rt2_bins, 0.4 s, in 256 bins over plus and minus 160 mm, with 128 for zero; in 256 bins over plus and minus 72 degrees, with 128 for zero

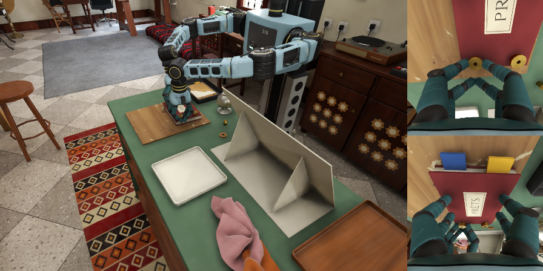R 539 -33 56, -1 39 -92, -100 -1 0, 80, tips 19 -48 131, 19 48 131, -19 48 132, -19 -48 131. L 580 97 51, 0 -1 -100, -100 8 0, 19, tips 18 18 131, 19 -17 131, -19 -6 127, -19 7 127. Base. Camera 892 888 621, -37 -69 -62, -88 47 0

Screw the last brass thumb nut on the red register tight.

0 128 128 128 128 128 128 105 128 128 128 128 127 127 128 128 128 128 128 128 119 128 127 128 128 189 174 128 136 129 128 119 129 128 116 131 128 140 131 128 128 128
